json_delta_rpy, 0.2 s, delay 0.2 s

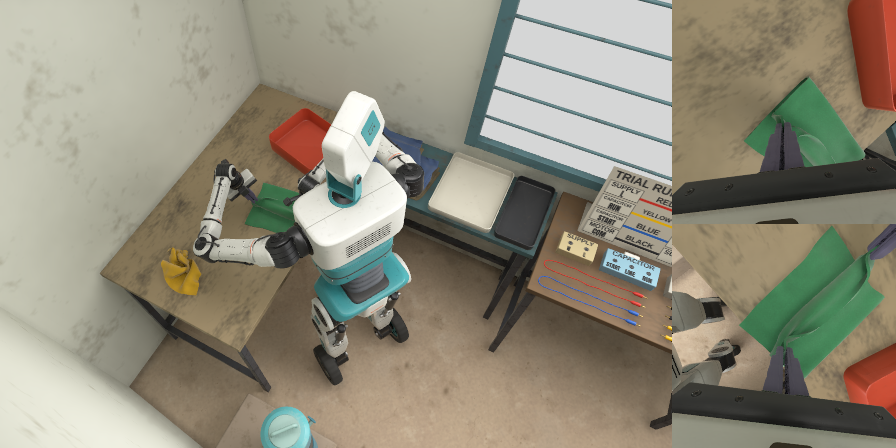R 325 21 883, 20 -3 -98, 94 -27 20, 5. L 511 177 883, 5 -27 -96, 6 -96 28, 3. Base. Camera -698 445 2596, 46 -24 -85, -53 -85 -4

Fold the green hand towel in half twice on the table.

{"right": {"position": {"x": 13.6, "y": -16.9, "z": 18.9}, "rotation": {"roll": 1.1, "pitch": 2.6, "yaw": -2.0}, "grip": 0.03}, "left": {"position": {"x": 12.4, "y": -17.2, "z": 18.8}, "rotation": {"roll": 1.1, "pitch": -0.9, "yaw": 3.0}, "grip": 0.00}}
